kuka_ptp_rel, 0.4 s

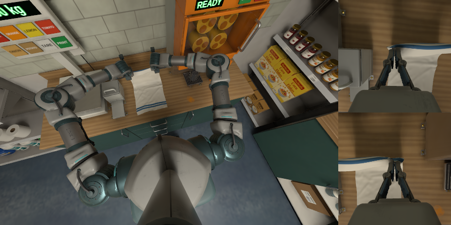R joints 100 21 -108 82 -109 62 -110, 658 -78 147, 52 1 -85, 0 -100 -1, 2. L joints 105 24 -116 85 -106 57 -110, 654 108 142, 52 0 -86, 0 -100 0, 2. Torso joints 413. Base. Head -16 69. Camera 53 -15 810, 34 -10 -93, -27 -96 0

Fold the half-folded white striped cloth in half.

R: PTP_REL {A1 2.84, A2 3.76, A3 2.59, A4 10.81, A5 9.81, A6 8.78, A7 1.58}
R: GRIP(0.3)
L: PTP_REL {A1 3.45, A2 4.68, A3 2.50, A4 11.15, A5 9.54, A6 8.29, A7 0.53}
L: GRIP(1.1)
